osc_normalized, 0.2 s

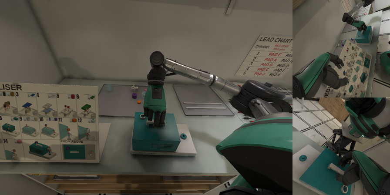R 341 -241 969, 0 1 -100, -87 49 1, 26, tips 15 26 124, 23 67 125, 6 67 125, -10 41 63, -22 40 56. L 494 194 1178, -2 1 -100, -31 95 1, 38, tips 15 -20 124, 24 -73 125, 6 -73 125, -10 -40 66, -22 -39 59. Base. Head -31 33. Camera 131 -45 1308, 65 -43 -63, -50 -86 6

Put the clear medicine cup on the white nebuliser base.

[0.070, -0.088, 0.150, 0.000, 0.001, -0.195, 0.46, 0.000, 0.000, 0.000, 0.000, 0.000, 0.000, 0.000, 0.000, 0.000, 0.000, 0.000, 0.000, -0.001, -0.001, 0.008, 0.000, 0.000, 0.000, 0.000, 0.000, 0.000, 0.21, 0.000, 0.000, 0.000, 0.000, 0.000, 0.000, 0.000, 0.000, 0.000, 0.000, 0.000, 0.000, 0.000, 0.000, 0.000, 0.000, 0.000, 0.000, 0.000, 0.000]
